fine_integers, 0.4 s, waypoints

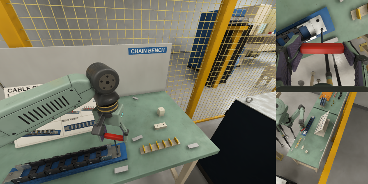R 502 -27 151, 0 0 -100, -51 -86 0, 79. Base. Head -20 31. Camera 241 -31 502, 80 -29 -52, -34 -94 0
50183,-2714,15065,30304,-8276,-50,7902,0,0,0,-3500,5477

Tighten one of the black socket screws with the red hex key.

50164,-2864,15061,30924,5483,61,6972,-1,-5,0,-3500,5476
